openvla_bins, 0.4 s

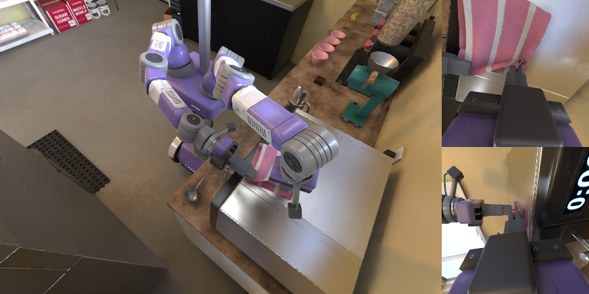R 85 77 561, 79 60 -13, -27 53 81, 2. L 176 105 538, 12 44 89, 92 29 -26, 3. Camera 825, 6 -54 -84

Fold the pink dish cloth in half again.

128 129 128 129 130 127 0 128 128 128 128 128 128 13
